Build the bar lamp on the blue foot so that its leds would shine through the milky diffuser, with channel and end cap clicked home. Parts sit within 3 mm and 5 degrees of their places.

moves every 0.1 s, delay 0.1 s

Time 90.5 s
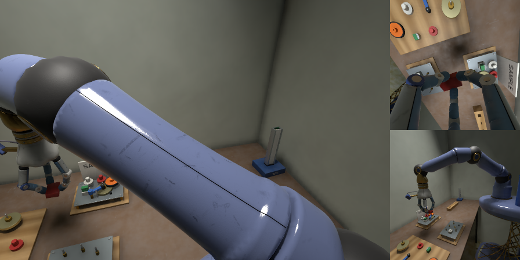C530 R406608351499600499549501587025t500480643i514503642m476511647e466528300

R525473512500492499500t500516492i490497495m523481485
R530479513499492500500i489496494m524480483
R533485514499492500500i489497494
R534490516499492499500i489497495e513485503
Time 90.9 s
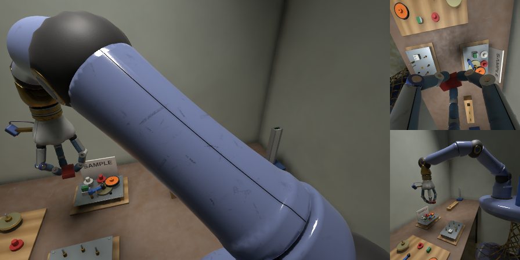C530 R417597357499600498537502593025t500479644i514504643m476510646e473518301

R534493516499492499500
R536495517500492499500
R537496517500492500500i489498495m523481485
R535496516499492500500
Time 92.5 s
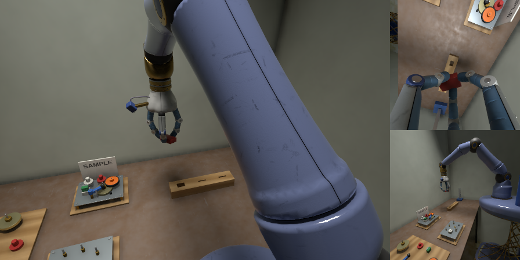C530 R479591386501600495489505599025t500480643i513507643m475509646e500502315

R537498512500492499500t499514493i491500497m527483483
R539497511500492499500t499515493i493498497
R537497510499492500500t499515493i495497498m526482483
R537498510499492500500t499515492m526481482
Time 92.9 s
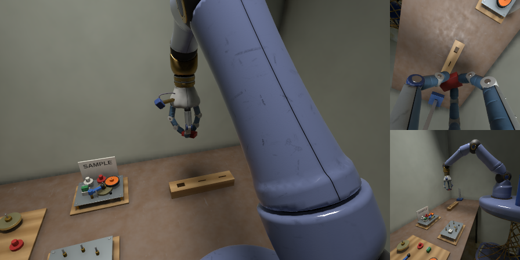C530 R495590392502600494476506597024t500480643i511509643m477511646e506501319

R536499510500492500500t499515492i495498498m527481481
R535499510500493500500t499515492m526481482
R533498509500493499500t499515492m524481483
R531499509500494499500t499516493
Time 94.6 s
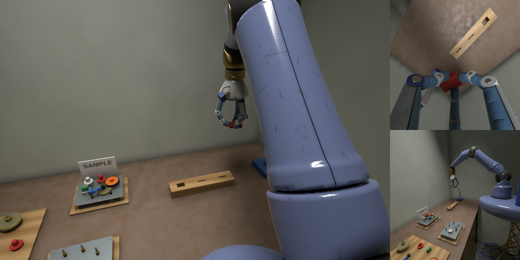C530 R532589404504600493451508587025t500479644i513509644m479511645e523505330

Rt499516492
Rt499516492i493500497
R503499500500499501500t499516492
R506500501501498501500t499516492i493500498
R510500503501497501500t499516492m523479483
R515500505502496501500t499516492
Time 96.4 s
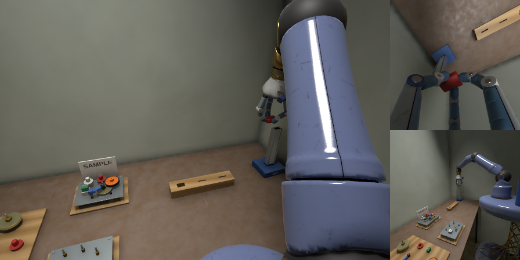C530 R567589416495600506422493562025t500479644i513509644m479511645e544511336

R520508505501497501500t499516492i495499498
R513511504t499516492
R508509502t499516492
R505506501t499516492
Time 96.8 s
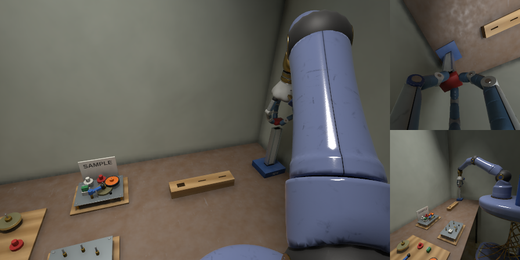C530 R575593418494600506420491559025t500479644i513509644m479511645e550517339

R502504500t499516492
R500502500t499516492
Rt499516492
Rt499516492m523479482
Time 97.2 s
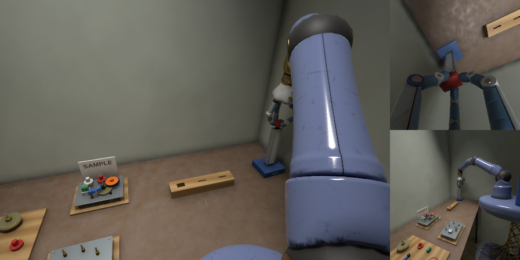C530 R576595419494600506420491559025t500479644i513509644m479511645e551518340

Rt499516492
Rt499516492
R500500500t499516492m523479483
R500501500t499516492
R500502500t499516492
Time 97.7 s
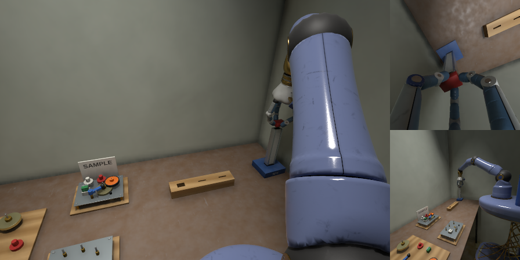C530 R576595419494600507420491559025t500479644i513509644m479511645e551518340

R500503500t499516492
R500504500t499516492
R500505500t499516493
R500505500t499516493
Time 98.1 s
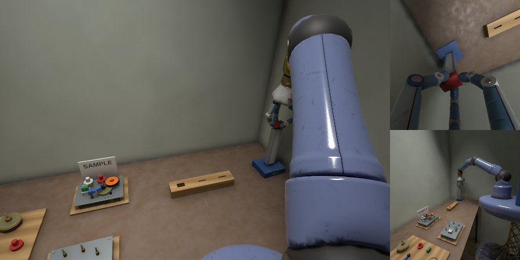C530 R576596419494600506420491559025t500479644i513509644m479511645e551518340

R499505500t499516492
R499504500t499517492
R500503500t499517492
R500502500t499517492
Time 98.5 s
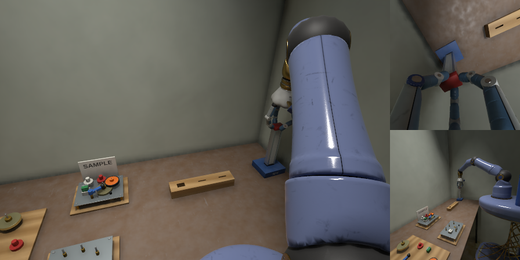C530 R576599419494600506420491559025t500479644i513509644m479511645e551519341

R500502500t499517492
Rt499517492
Rt499517492i495499499
Rt499517492
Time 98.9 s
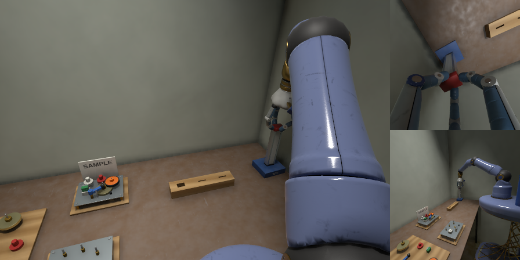C530 R576599419494600506420491559025t500479644i513509644m479511645e551519341

Rt499517492
R500500500500501500500t499517492
R500500501t499517492i495499498
Rt499517492
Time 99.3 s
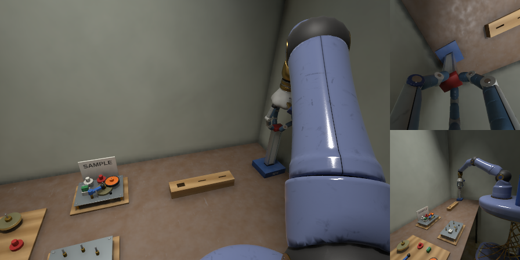C530 R576599419494600507420491560025t500479644i513509645m479511645e551519341

R500501501t499516492m524479482
Rt499516492
R500501501t499516492
R500501502t499515493i495500498m523479483
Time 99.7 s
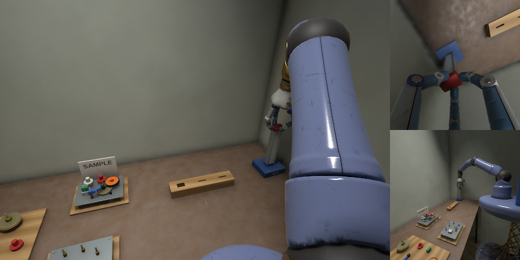C530 R576600419494600506421491560025t500478644i514509645m479511645e551519341

Rt499515493
R500502502501500500500t499516492m523479482
Rt499516492
R500502502t499516492
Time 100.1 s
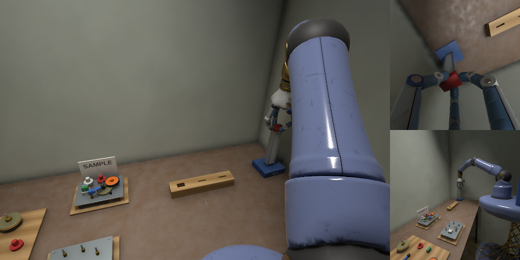C530 R576600419494600507421491560025t500478645i514509644m479510644e551519341

Rt499516492
R500503501t499516492m522479483
Rt499516492
Rt499516492
Rt499517492i496499498
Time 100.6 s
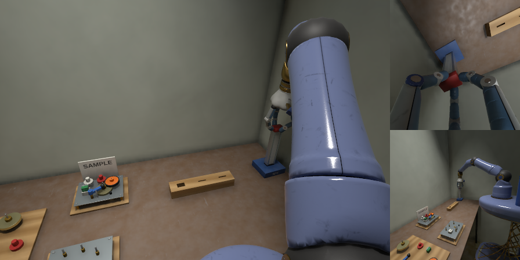C530 R576600419494600507421491560025t500477644i514509644m480510644e551519341

Rt499517492
Rt499517492
Rt499517492
Rt499517492
R500502501t499517492
R500502500t499517492
R500502500t499517493m522480484
R500503500t499517492
R500503500t499517492m521480484
R500503500t499516492
R500504500t499516492
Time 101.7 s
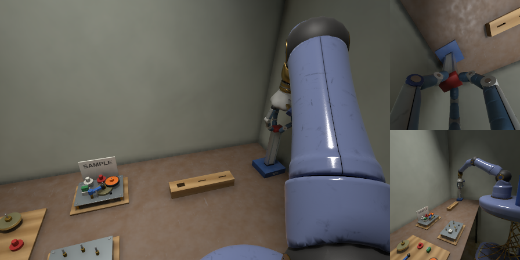C530 R576601419494600507421491560025t500478644i514509644m479510644e551519341

R500505500t499516493
R500505500t499516493
R500506500t499516493
Rt499516493
R500506501t499516493
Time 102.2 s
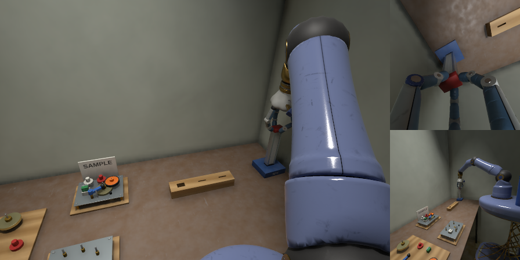C530 R576601419494600508421491560025t500478644i514509644m479510644e551519341

Rt499516493
Rt499516493
Rt499516493i497498499
Rt499516493
Rt499516493
Rt499516493
R500506500t499516493
R500507500t499516493
R500508500t499516493
Rt499516493
R500509500t499516493
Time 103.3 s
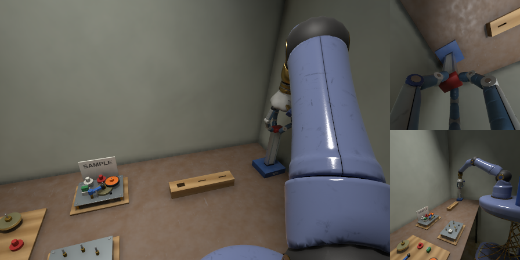C530 R576601419495600508421491560025t500478644i514509644m479511644e551519341

R500510500t499516493
R500511500t500515494i483490488m523488488
hold
R500511501
hold
R500510501
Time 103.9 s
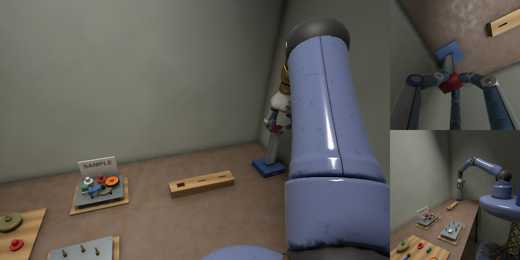C530 R576602419495600508421491560023t500479643i512508642m481513644e551519341

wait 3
R500509501
R500508501
R500507501
R500506501
R500505501
R500503501
R500502501
R500501501
R501500501
R501499501
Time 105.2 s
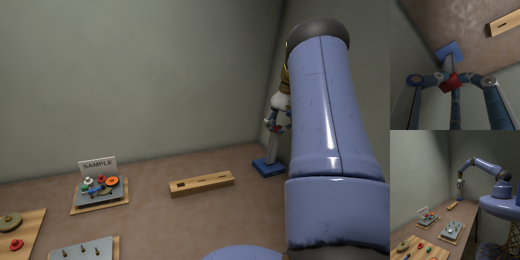C530 R576601419494600507421491560023t500479644i512508643m481513644e551519341

R501498500
hold
R500497501
hold
R501497500
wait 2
R500498501t500508497i492495496m512492495
R500499501t500500499i500499500m501500500
Rt500499500i501500500m499500500
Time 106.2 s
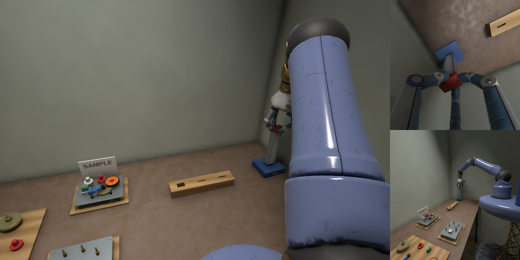C530 R576601419494600507421491560024t500478644i513508643m481513645e551519341

Rt500499500i501501500m499501500
Rt500499500i501501499m499501499
Rt500498499i502501499m498501499
Rt500489501i513508501m492504500
Rt500486501i514508502m491504501
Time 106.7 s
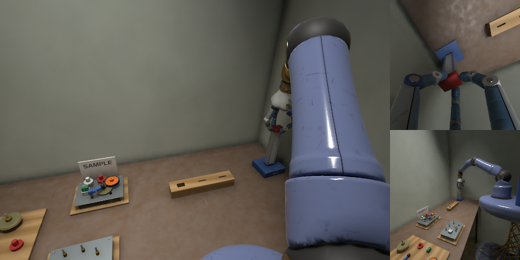C530 R576601419494600507421491560031t500475644i516510643m478514645e551519341

Rt500489502i513507503
Rt500497501m496501501
Rt500501501
Rm498500501
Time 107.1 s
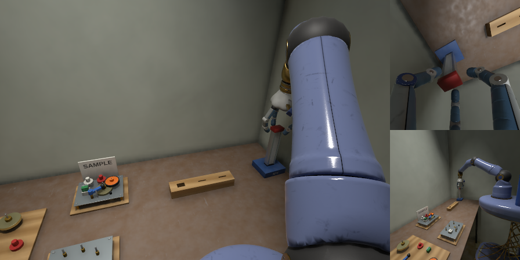C530 R576601419494600507421491560055t500464646i530517646m470518646e551519341

Ri501500500
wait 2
R500497499
R500493500
R500487500
R500482500
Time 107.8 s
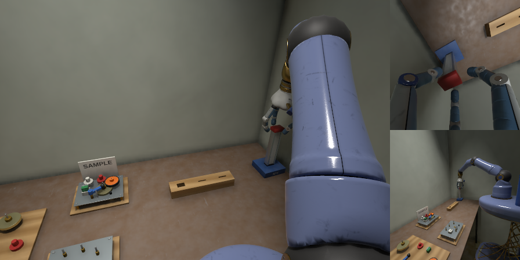C530 R576600419494600507421491560055t500464647i531518646m469518647e551518340

R500478499
R498477498
R495478496
R491480494
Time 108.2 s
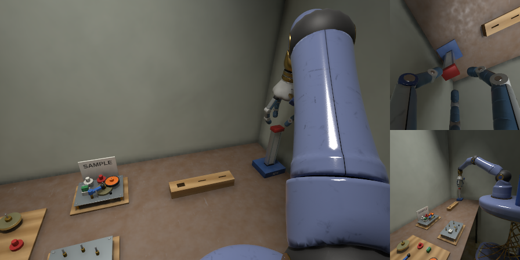C530 R575590419494600507421491560055t500464647i531518646m469518647e551516339

R486486490
R483491486
R483494486e485483488
R485496487
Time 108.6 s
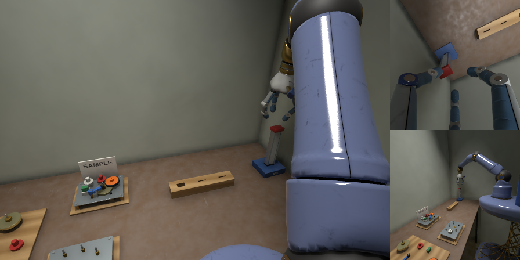C530 R570584414494600508421491560055t500464647i531518646m469518647e547508334

R489498491
R494499494
R497500497
hold
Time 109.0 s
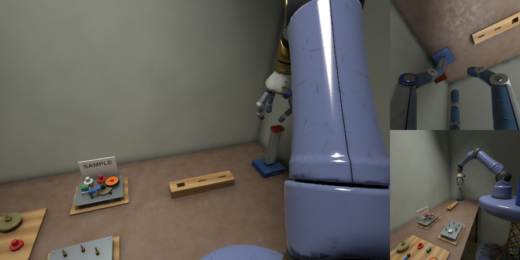C530 R565583410494600508421491560055t500464647i531518646m469518647e543504330

hold
hold
R499499498t500494500i505503500m495503500
R496499496499501500500t500489500i510506500m491506500
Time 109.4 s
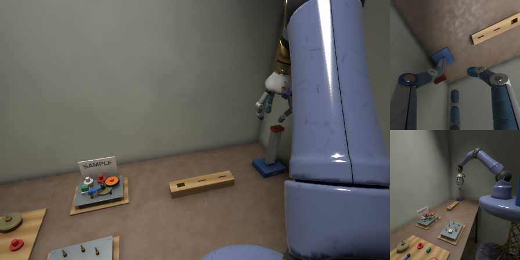C530 R565583409494600507421491560056t500464647i531518646m469518647e543503330

R492499493499502500500t500484500i514508500m486508500
R487498489499502499500t500482500i516510500m484509500
R483497484499503499500t500482500i517510500m483510500
R479497481499504499500t500482500i517510500m483510500
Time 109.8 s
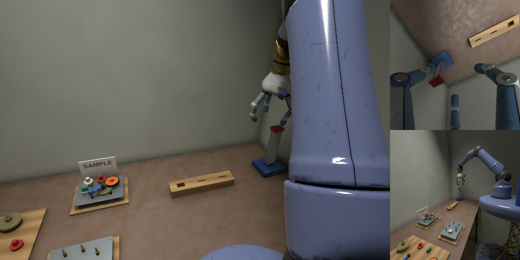C530 R561582405495600506422492562091t500446647i546526647m454526647e541501327

R478497480498504499500t500484500i517509500m484510500
R477497481498504500500t500482500i516509500m484509500
R477498481498504500500i512507499m488507499
R478498480498504499500t500492500i507504500
